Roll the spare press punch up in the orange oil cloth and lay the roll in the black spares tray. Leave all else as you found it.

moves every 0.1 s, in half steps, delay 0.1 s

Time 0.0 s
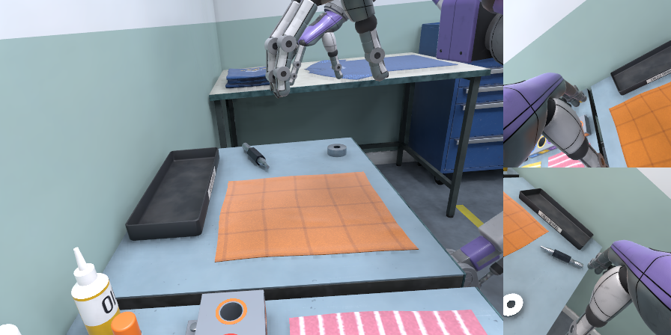C524 R536531445500600500401500484096t515488623i521606624m504606625r487607622e612466502 L522514344500600500599500516096t515512623i521394624m504394625r487393622e580517306

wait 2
R500502500 L500502500
Re496490498 Le504498498
Re494482498 Le508494496
Re492478498 Le510492496
Re492478498 L500504500e510492496
Re490474496 Le512490496
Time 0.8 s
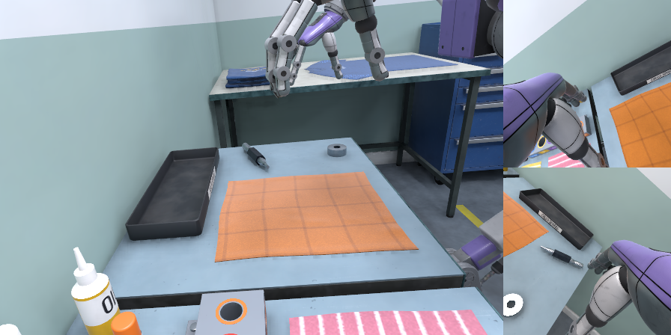C524 R536531445500600500401500484096t515488623i521606624m504606625r487607622e611463501 L522514344500600500599500516096t515512623i521394624m504394625r487393622e582516305

R500502500e488472496 Le512488496
Re486470497 Le514488495
Re484470499 Le516486495
Re482468499 Le516484493
Re480470499 Le516484493
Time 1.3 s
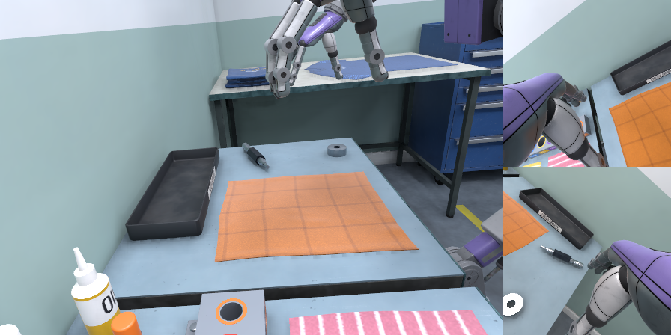C524 R536531445500600500401500484096t515488623i521606624m504606625r487607622e608455501 L522514344500600500599500516096t515512623i521394624m504394625r487393622e585513304

Re480472499 Le516482495
Re480476501 Le516482495
Re480478501 Le516482495
Re480478501 Le516480495
Re480480501 Le516480495
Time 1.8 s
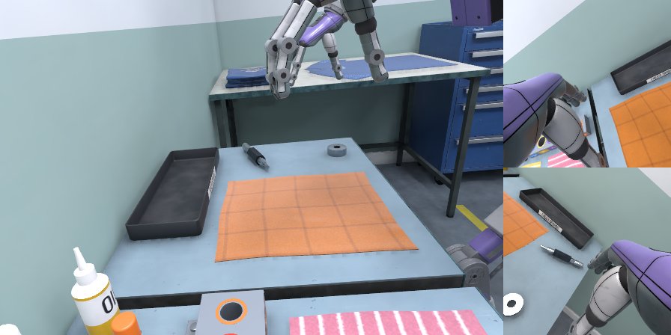C524 R536532445500600500401500484096t515488623i521606624m504606625r487607622e603448501 L522514344500600500599500516096t515512623i521394624m504394625r487393622e589508302

Re480484503 Le516480497
Re482484503 Le516480497
Re484486503 Le514480497
R500498500e486488503 L500500500e512482498
Re490490500 Le510484500
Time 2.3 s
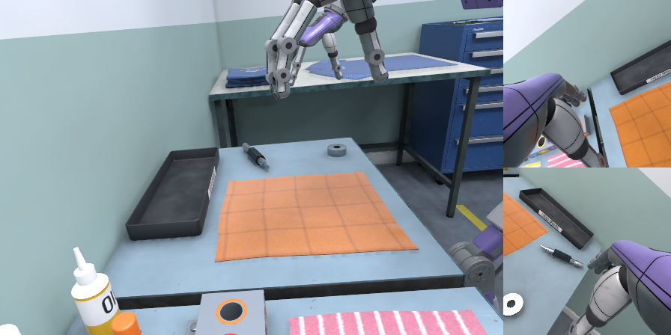C524 R536532445500600500401500484096t515488623i521606624m504606625r487607622e598443501 L522514344500600500599500515096t515512623i521394624m504394625r487393622e593503301

Re492492500 L500496500e508486500
Re494494500 Le506490500
R500498500
hold
hold
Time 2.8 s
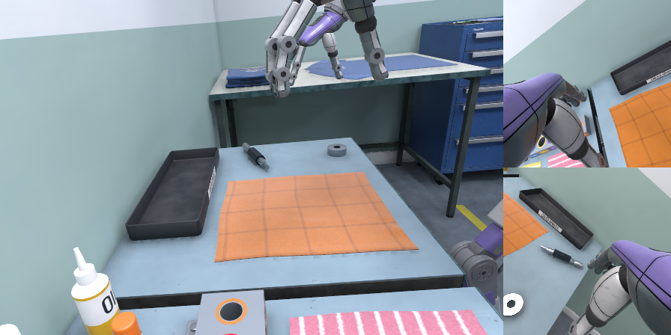C524 R536531445500600500401500484096t515488623i521606624m504606625r487607622e596441501 L522514344500600500599500516096t515512623i521394624m504394625r487393622e595500301

hold
B501501499
B504505495
B509512488
B514520480
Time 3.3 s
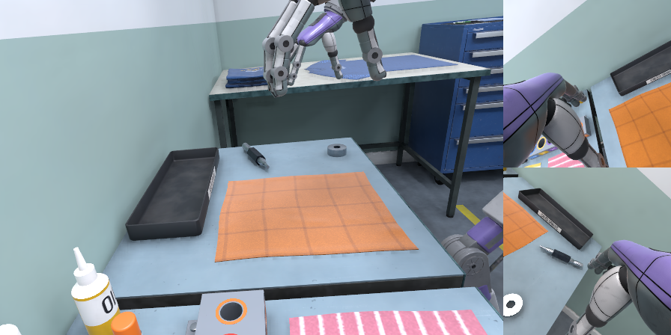C524 R536531445500600500401500485096t515488623i521606624m504606625r487607622e596441501 L521514344500600500599500515096t515512623i521394624m504394625r487393622e594500301

B519527474
B523531470
B524533468
B524532468
B521528472
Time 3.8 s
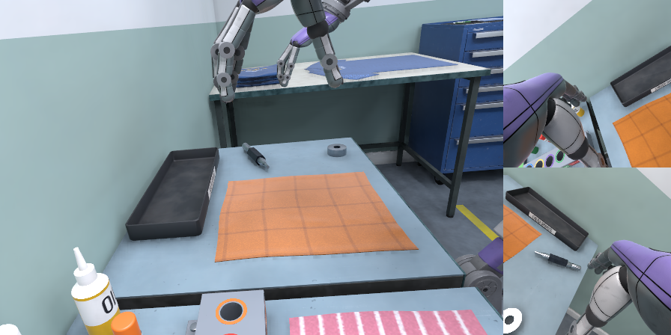C524 R532531441500600500400500495096t515488623i521606624m504606625r487607622e598441491 L507514342500600500600500505096t515512623i521394624m504394625r487393622e577500292

B517523477
B512517483
B507509490
hold
hold
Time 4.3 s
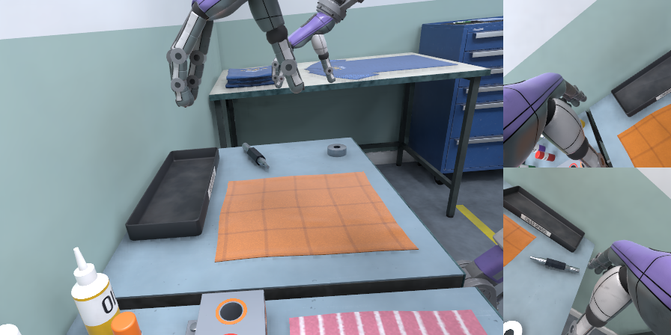C524 R529531439500600500400500502096t515488623i521606624m504606625r487607622e598441484 L498514342500600500600500498096t515512623i521394624m504394625r487393622e562500287

hold
hold
hold
hold
hold
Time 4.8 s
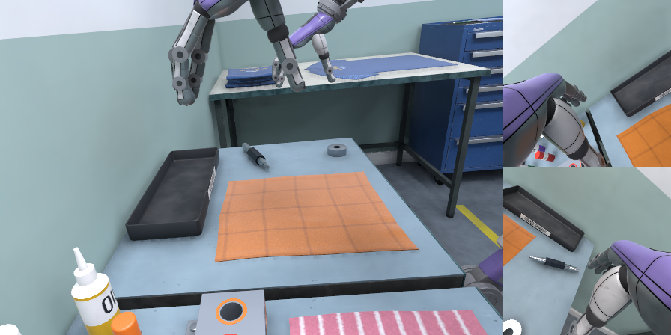C524 R530531439500600500400500502096t515488623i521606624m504606625r487607622e598441484 L498514342500600500600500498096t515512623i521394624m504394625r487393622e563500287

hold
R499498504
R495496515500504502500
R491490535501508504500
R489486552503512505500
R489484564504514507500
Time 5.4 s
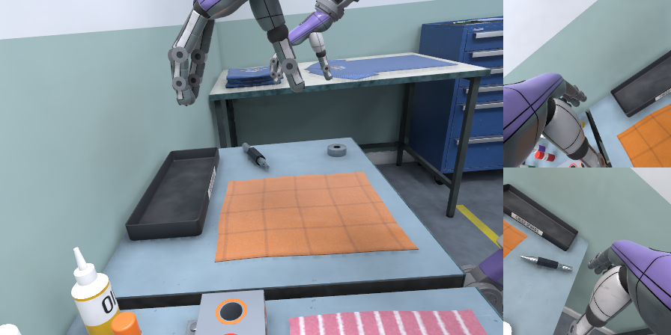C524 R528529446498600501400498507096t515488623i521606624m504606625r487607622e602442486 L498514342500600500600500498096t515512623i521394624m504394625r487393622e562500287

R491484578502516510500e550530534
R493486590502518510500e558540539
R496492593502520508500e557548537
R500500592499520506500e557558535
R504512583497518503500e552570532
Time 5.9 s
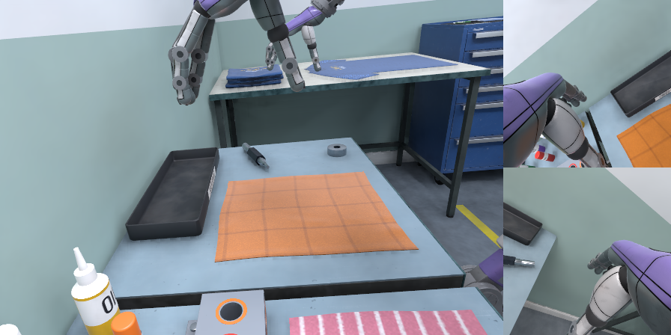C524 R527527466491600503403491521096t515488623i521606624m504606625r487607622e614449493 L498514342500600500600500498096t515512623i521394624m504394625r487393622e563500287

R506526572494516501500e545582527
R504540554492512500500e531592522
R496550529491506498500e516598515
R487558505491498496500
R479566478489492494500e483606498 Le500504500
